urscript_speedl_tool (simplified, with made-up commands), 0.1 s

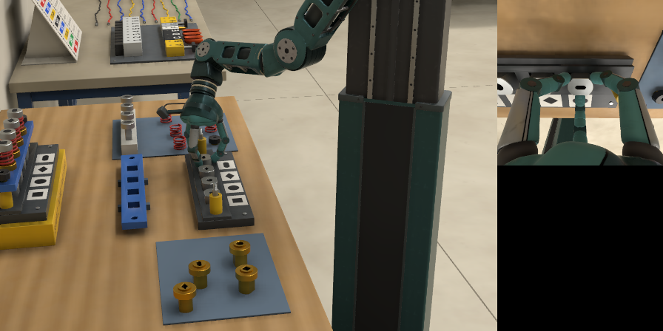R -118 742 1759, 0 100 0, 36 0 93, 34, tips 0 -26 152, 23 13 152, -20 12 152. Base. Camera 1627, -1 40 92, 100 1 0

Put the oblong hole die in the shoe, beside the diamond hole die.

speedl(in_tool([0.000, 0.000, 0.000, 0.00, 0.00, 0.00]), a=5)
rq_move(206)
set_thumb([0.000, -0.097, 0.036])
set_index([0.099, 0.080, 0.044])
set_middle([-0.090, 0.095, 0.050])
set_base([0.000, 0.000, 0.00])
